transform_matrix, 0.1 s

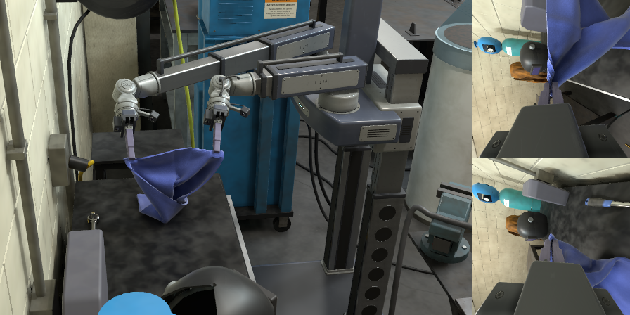R 739 467 228, -4 90 -43, 13 -43 -90, 4. L 500 461 232, 16 89 -42, 10 -43 -90, 4. Camera 748 2061 1137, -16 -85 -50, -99 17 4
right matrix: 0.991 0.129 -0.037 0.739 0.089 -0.425 0.901 0.467 0.100 -0.896 -0.433 0.228; gripper: 0.004
left matrix: 0.982 0.098 0.161 0.500 -0.103 -0.434 0.895 0.461 0.158 -0.896 -0.416 0.232; gripper: 0.004

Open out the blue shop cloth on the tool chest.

right matrix: 0.999 -0.032 0.023 0.743 -0.030 -0.251 0.967 0.494 -0.025 -0.967 -0.252 0.270; gripper: 0.000
left matrix: 0.993 0.073 0.094 0.491 -0.072 -0.256 0.964 0.499 0.095 -0.964 -0.249 0.271; gripper: 0.000
